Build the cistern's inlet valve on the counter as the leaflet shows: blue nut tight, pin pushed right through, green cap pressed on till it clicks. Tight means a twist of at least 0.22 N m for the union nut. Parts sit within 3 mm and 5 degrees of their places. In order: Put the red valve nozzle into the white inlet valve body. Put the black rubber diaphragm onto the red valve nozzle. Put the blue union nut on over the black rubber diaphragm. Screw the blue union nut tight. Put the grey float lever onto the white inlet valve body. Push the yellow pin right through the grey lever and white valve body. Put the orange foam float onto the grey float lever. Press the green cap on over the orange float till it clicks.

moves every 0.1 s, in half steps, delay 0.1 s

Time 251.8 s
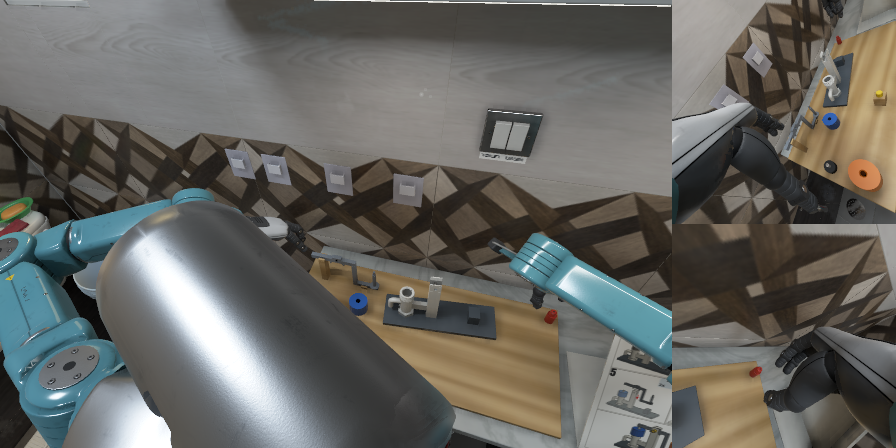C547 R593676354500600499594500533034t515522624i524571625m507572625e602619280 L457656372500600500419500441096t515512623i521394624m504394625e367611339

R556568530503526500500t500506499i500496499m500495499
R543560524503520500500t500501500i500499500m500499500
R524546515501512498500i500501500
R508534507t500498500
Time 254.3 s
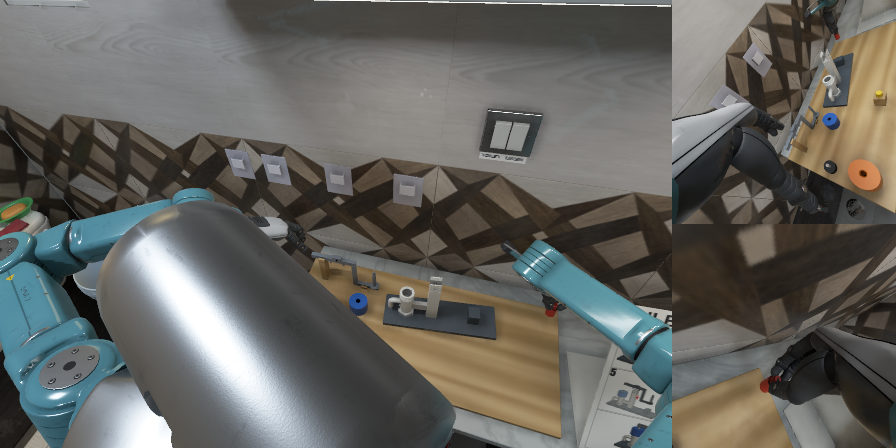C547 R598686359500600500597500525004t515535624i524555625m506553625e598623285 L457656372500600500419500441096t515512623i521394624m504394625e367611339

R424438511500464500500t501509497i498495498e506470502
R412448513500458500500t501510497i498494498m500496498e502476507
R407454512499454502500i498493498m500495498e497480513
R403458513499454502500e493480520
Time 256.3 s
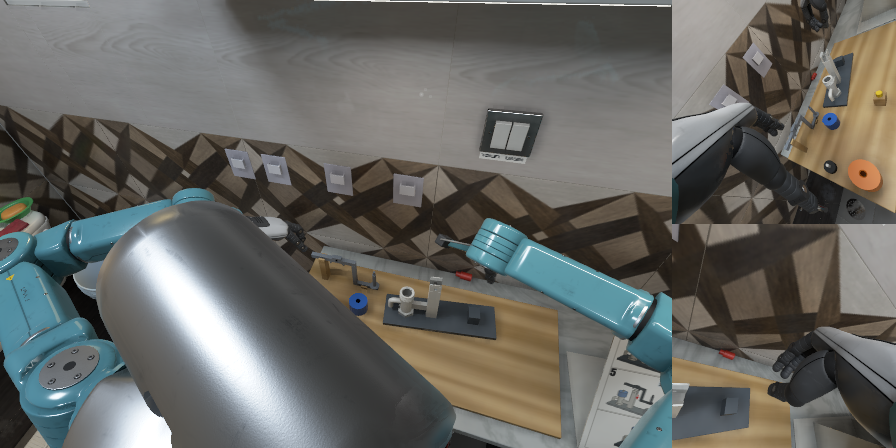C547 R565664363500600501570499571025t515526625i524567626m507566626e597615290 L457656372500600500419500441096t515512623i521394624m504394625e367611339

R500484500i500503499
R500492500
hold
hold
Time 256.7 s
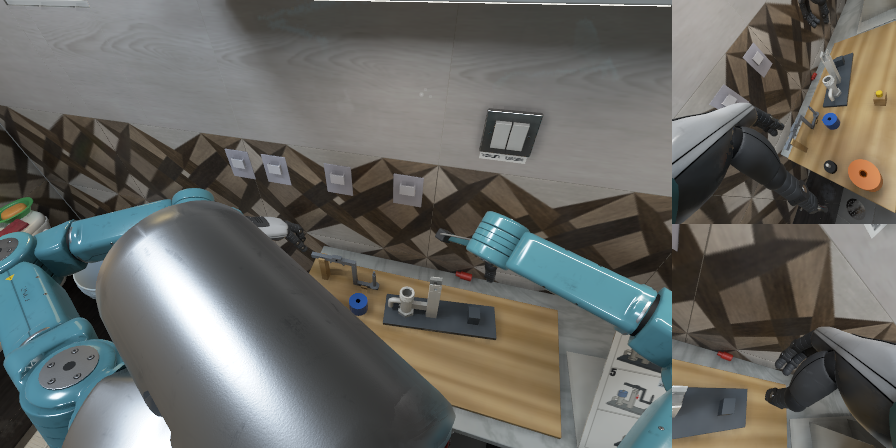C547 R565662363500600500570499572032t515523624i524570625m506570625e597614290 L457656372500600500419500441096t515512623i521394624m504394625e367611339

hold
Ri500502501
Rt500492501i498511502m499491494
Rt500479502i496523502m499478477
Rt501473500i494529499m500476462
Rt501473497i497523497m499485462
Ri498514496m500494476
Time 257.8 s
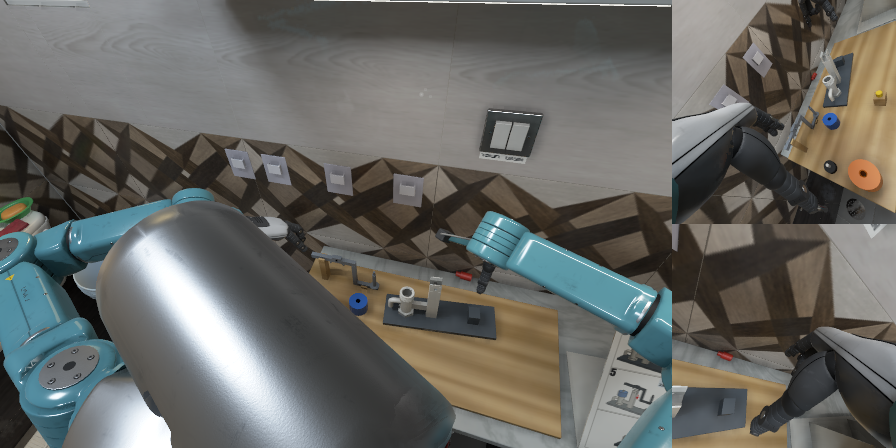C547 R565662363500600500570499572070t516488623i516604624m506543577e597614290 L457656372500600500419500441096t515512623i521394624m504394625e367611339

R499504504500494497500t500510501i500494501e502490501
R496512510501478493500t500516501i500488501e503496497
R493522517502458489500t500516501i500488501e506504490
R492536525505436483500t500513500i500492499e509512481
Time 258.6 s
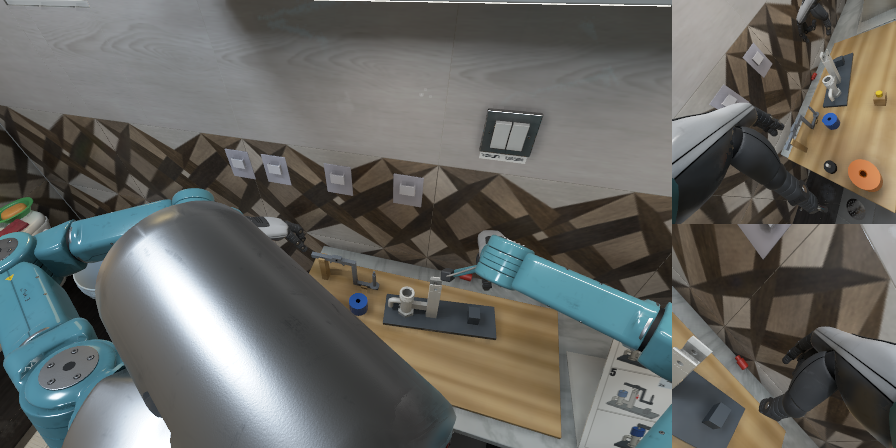C547 R563673371517598510508488599042t516509624i515589626m506543574e599616286 L457656372500600500419500441096t515512623i521394624m504394625e367611339

R492552533506412476500e500500500
R492552533506412476500i500496500e491484519
R493544529506424478500t500504500
R498526520505450486500t499500500i500499500
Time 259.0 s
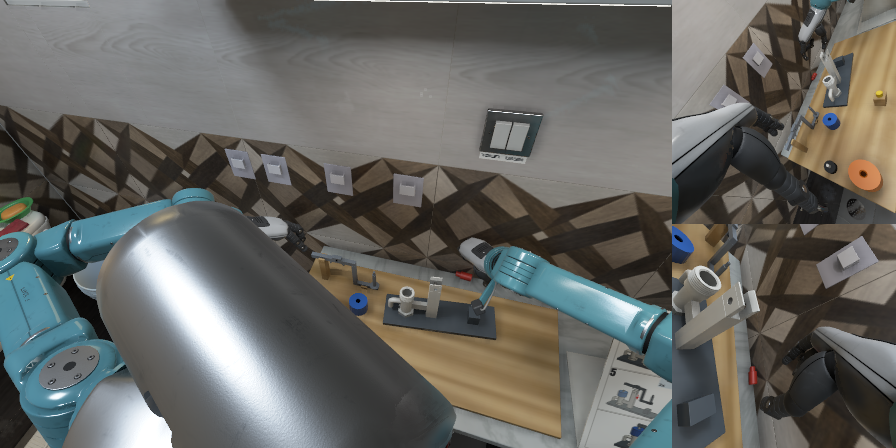C547 R561683378523594525451489587038t516511624i515585625m506544574e599615288 L457656372500600500419500441096t515512623i521394624m504394625e367611339

R498514511504470493500t500502500i500498500
R496512507501476496500t500498500i500499500
R498514509500478494500t500499500
R499512513501480493500e487498518
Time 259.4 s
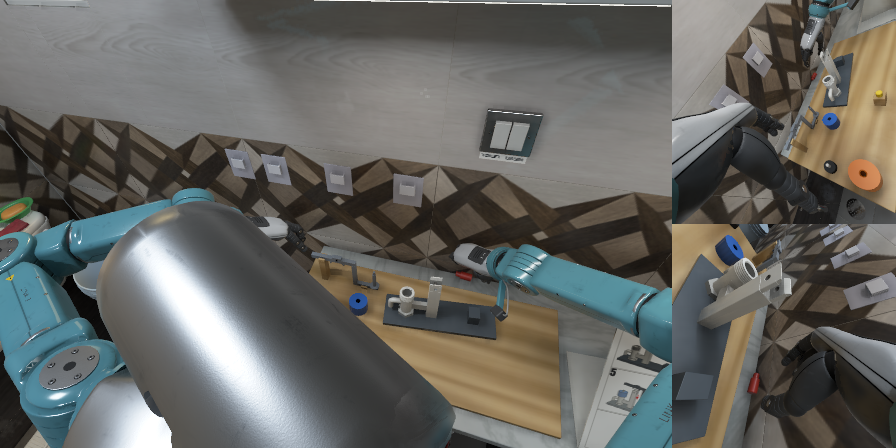C547 R561688381521591535426492567035t515513624i515582626m506544574e594607295 L457656372500600500419500441096t515512623i521394624m504394625e367611339

R501512511501480493500e502550491
R502514504501478493500e507562480
R502522510502472491500e495560490
R500540518502464489500
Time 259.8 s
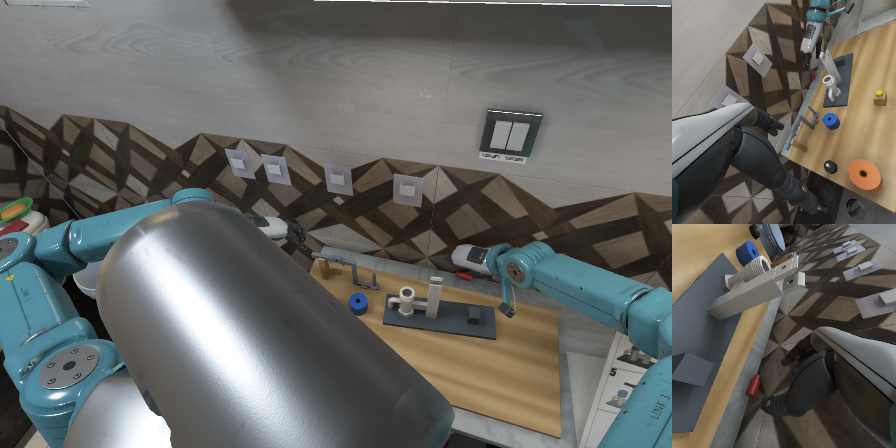C547 R561690384521590539416495555036t515512624i515582626m506544574e594618294 L457656372500600500419500441096t515512623i521394624m504394625e367611339

R498550520502464491500
R501544514502478494500
R502532507
hold
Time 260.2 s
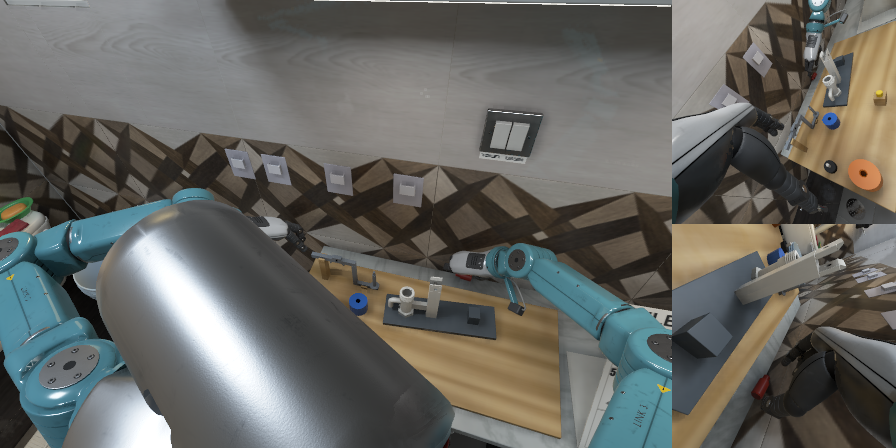C547 R561700387517588543407499537036t515512624i515582626m506544574e588629296 L457656372500600500419500441096t515512623i521394624m504394625e367611339

hold
hold
hold
R502510507
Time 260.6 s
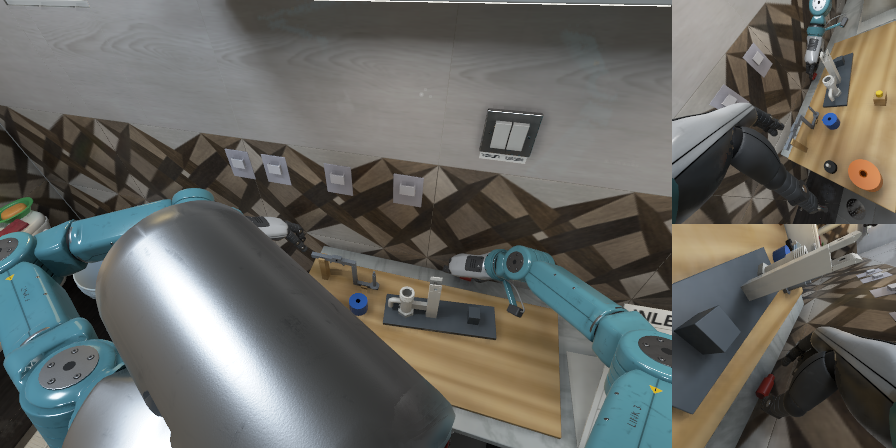C547 R561701388517588544407500537036t515512624i515582626m506544574e588629296 L457656372500600500419500441096t515512623i521394624m504394625e367611339

R504520511
R505528512
R505526512
R504522511
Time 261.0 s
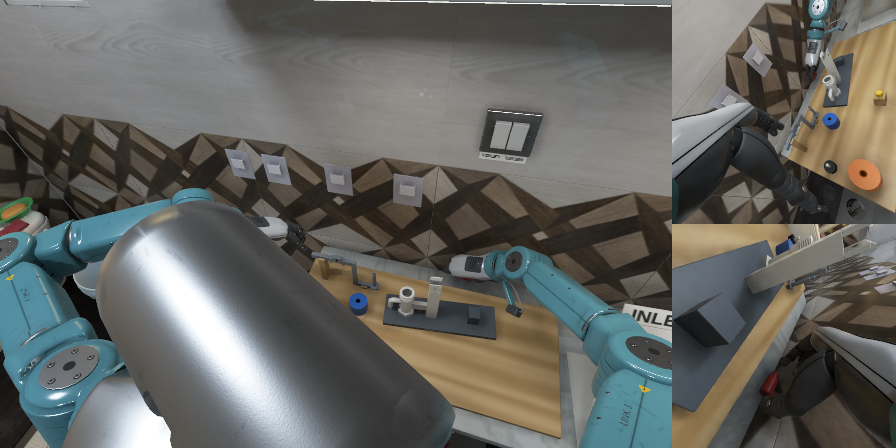C547 R561705390517588544407500537036t515512624i515582626m506544574e584634298 L457656372500600500419500441096t515512623i521394624m504394625e367611339

R503514508
hold
R500502500
hold
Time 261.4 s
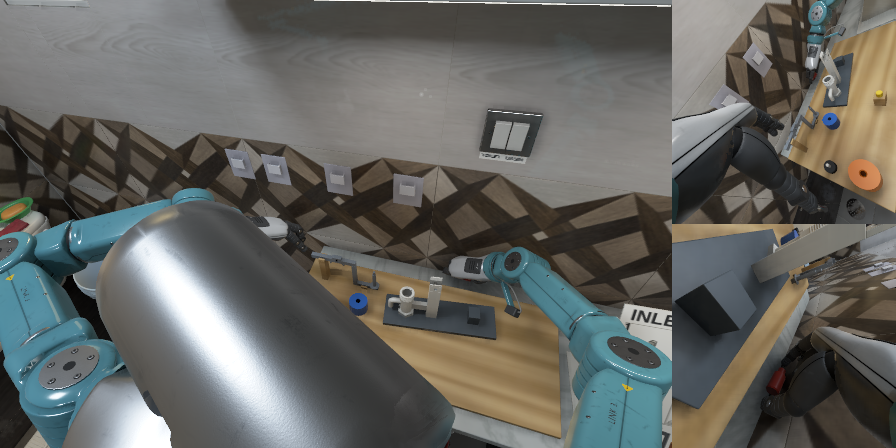C547 R562708391517588544407500537036t515512624i515582626m506544574e582635299 L457656372500600500419500441096t515512623i521394624m504394625e367611339

hold
R500500500499500502500t500505500i500495500
hold
Ri500495500
R502500501t500504500i500495500
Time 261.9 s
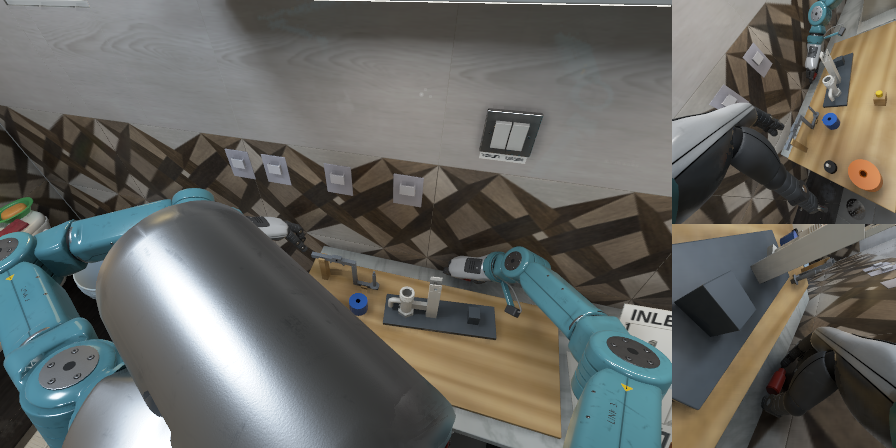C547 R562708391517589543407499537030t515516624i515578626m506544574e581635299 L457656372500600500419500441096t515512623i521394624m504394625e367611339

Rt500504500i500495500
Ri500495500
Rt500504500i500495500
R500496500t500504500i500494500
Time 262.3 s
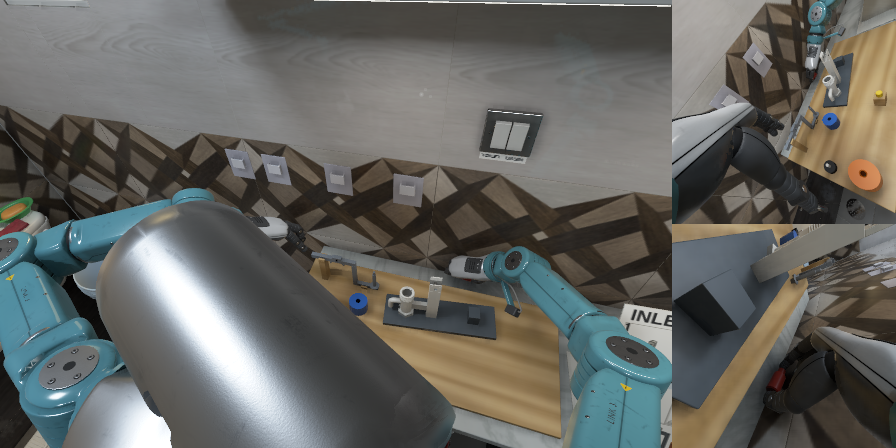C547 R562708391517589543407499537024t516519624i515572626m506544574e581635299 L457656372500600500419500441096t515512623i521394624m504394625e367611339

R498482496t500501500i500498500
R497466492501500498500t500505499i500494498m500499499
R494454489t500510498i501490497m500500497
R493446486t500512498i501489497e535454488
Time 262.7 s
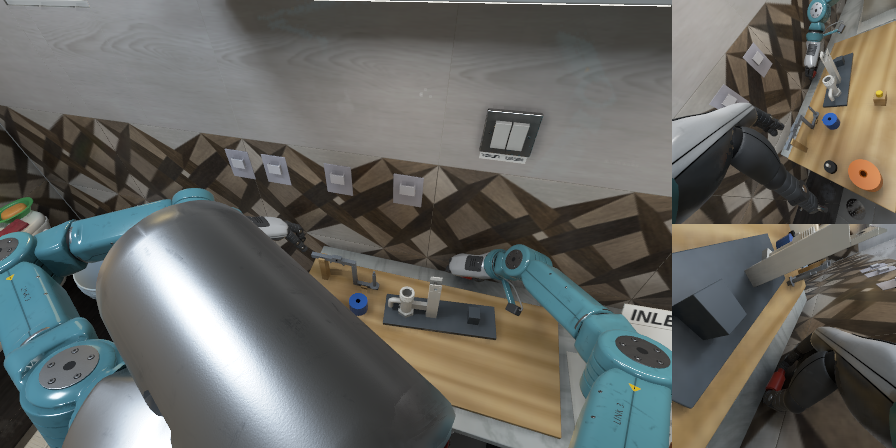C547 R562704390517588544407500537022t515520624i515571626m506544574e584633298 L457656372500600500419500441096t515512623i521394624m504394625e367611339

R493444483t500513498i501489498m500500497e533450487
R495442482499500502500t501512498m500500497
R493440481m500500497
R492440479496500502500m500500497
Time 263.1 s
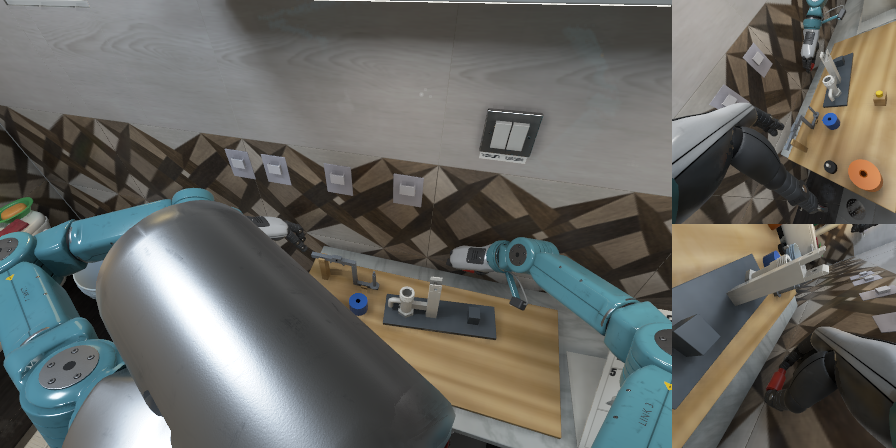C547 R560692387517588544407500537021t515521624i515570625m507544570e591623295 L457656372500600500419500441096t515512623i521394624m504394625e367611339

R489438477496502502500
R486434474495502503500m500500497e521448482
R482432466493502505500e521448479
R480434459490502505500e518452479
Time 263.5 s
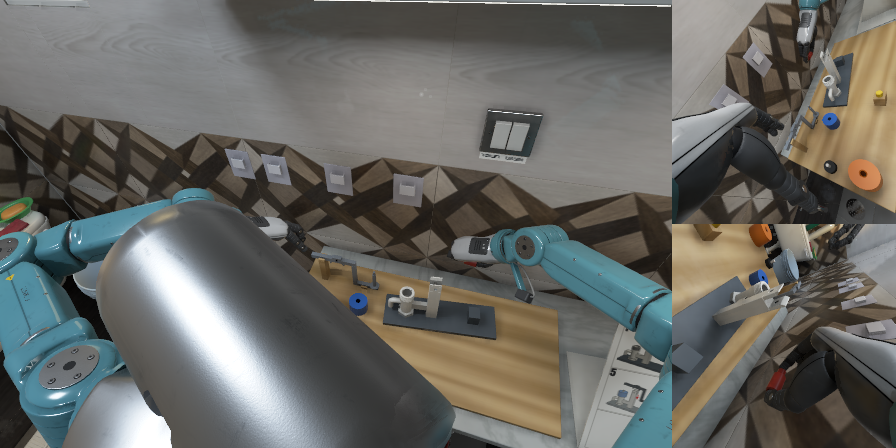C547 R557677381516590541408499539021t515521624i515570625m507544566e598610290 L457656372500600500419500441096t515512623i521394624m504394625e367611339

R477438450488502505500m500500497
R474442442485504508500
R467458428479506511500
R461480417475506513500
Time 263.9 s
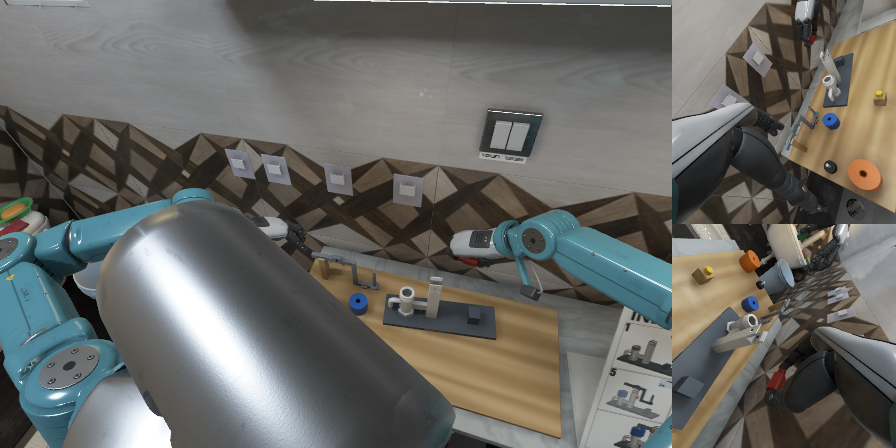C547 R552664369513594532409499541021t515521624i515570625m507544563e602602284 L457656372500600500419500441096t515512623i521394624m504394625e367611339

R458506415471506515500e512486474
R458530418471508515500
R464552429474506512500
R472566441478504510500
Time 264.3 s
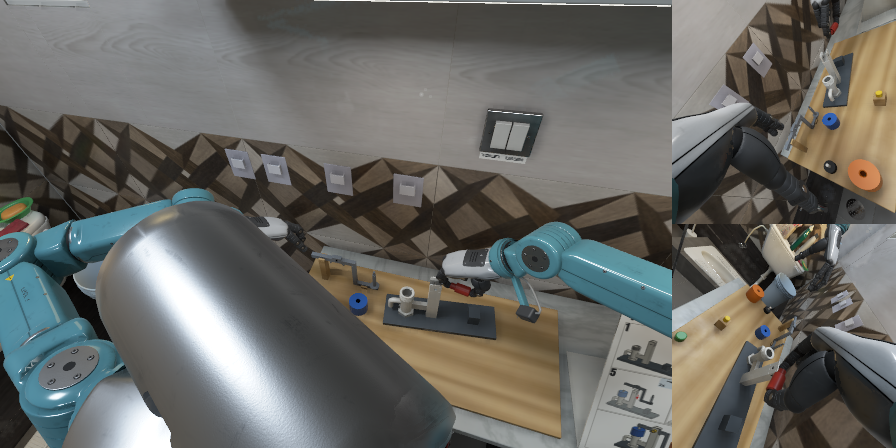C547 R543667351505599513411499546021t515521624i515570625m507544563e604602279 L457656372500600500419500441096t515512623i521394624m504394625e367611339

R480574456485504508500
R484578470489504506500
R489578479e494532510
R493576486496500502500e492530512
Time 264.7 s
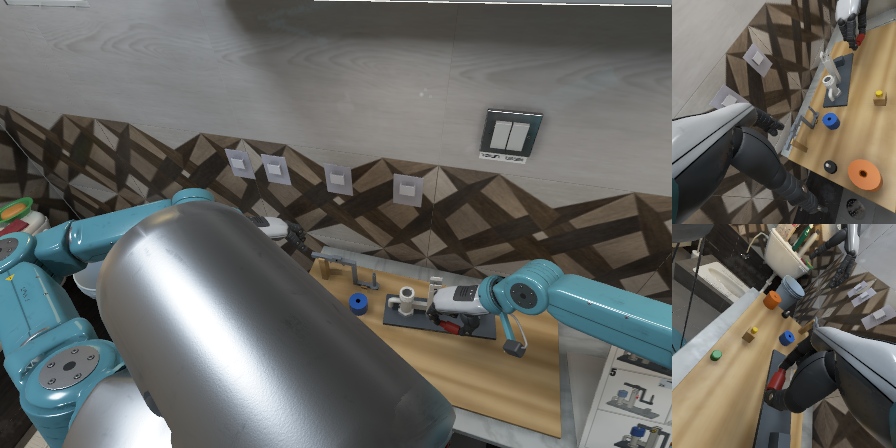C547 R539683341500600501413500549021t515521624i515570625m507544563e603609280 L457656372500600500419500441096t515512623i521394624m504394625e367611339

R495574490e491532513
R498570496499500502500e491536511
R500556500e491528511
R499538502
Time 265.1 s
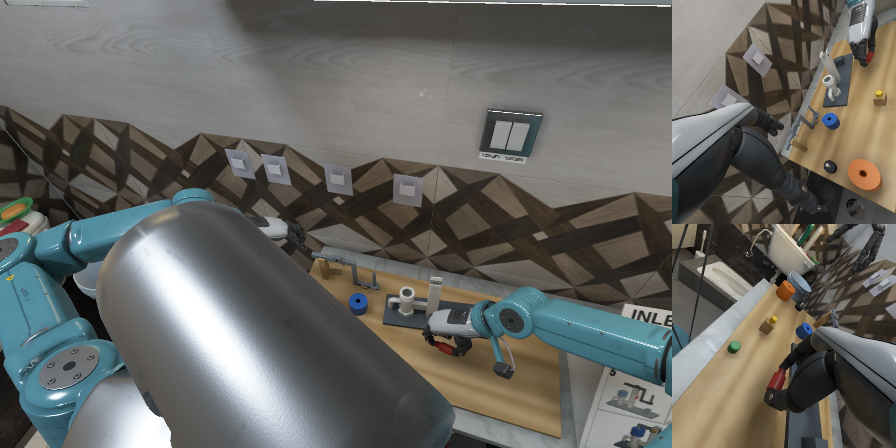C547 R538698340499600500413499549021t515521624i515570625m507544563e601616283 L457656372500600500419500441096t515512623i521394624m504394625e367611339

R500520500
hold
hold
hold
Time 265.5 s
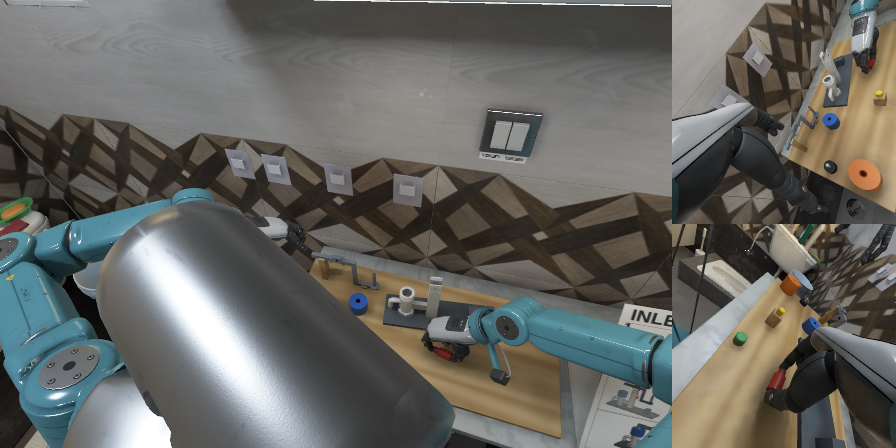C547 R539702340499600500413499549021t515521624i515570625m507544563e601617283 L457656372500600500419500441096t515512623i521394624m504394625e367611339

hold
Li499500500m500507500
Li497500500m500533494
Li495500500m501555473
Li495500500m502551457
Lm501528460
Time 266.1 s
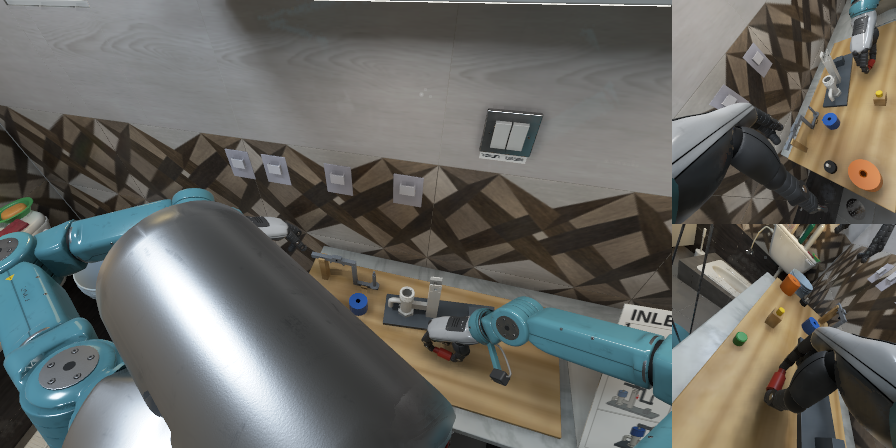C547 R539702340499600500413499549021t515521624i515570625m507544563e601617283 L457656372500600500419500441086t515512623i518395624m505428618e367611339

Lm501509478
hold
Lm500501494
hold
